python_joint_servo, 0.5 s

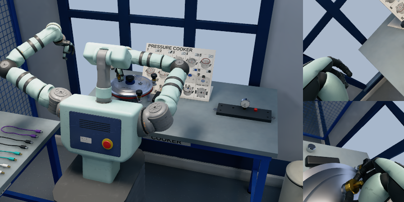R joints 114 34 -73 95 100 -80 76, 502 104 1032, -1 0 -100, 78 62 -1, 11, tips 14 23 90, 15 57 91, 5 37 60. L joints 101 107 -59 110 126 -95 60, 474 380 1141, -1 0 -100, -100 0 1, 37, tips 13 -5 95, 13 -73 96, 6 -36 62. Torso joints 181. Base. Camera -1067 -563 1924, 82 25 -52, 29 -96 -1
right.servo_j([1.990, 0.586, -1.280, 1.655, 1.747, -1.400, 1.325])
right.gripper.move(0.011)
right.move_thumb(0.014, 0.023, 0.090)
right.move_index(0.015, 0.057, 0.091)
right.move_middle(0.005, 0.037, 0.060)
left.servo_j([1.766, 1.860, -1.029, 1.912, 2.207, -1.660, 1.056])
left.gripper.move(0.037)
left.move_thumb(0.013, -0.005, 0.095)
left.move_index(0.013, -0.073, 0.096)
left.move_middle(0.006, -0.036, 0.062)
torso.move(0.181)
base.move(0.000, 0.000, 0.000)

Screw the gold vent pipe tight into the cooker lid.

right.servo_j([2.377, 0.310, -1.675, 1.397, 2.186, -1.834, 2.526])
right.gripper.move(0.000)
right.move_thumb(0.014, 0.025, 0.090)
right.move_index(0.015, 0.055, 0.090)
right.move_middle(0.005, 0.037, 0.058)
left.servo_j([1.767, 1.856, -1.029, 1.911, 2.206, -1.663, 1.059])
left.move_thumb(0.013, -0.004, 0.096)
left.move_middle(0.006, -0.037, 0.062)
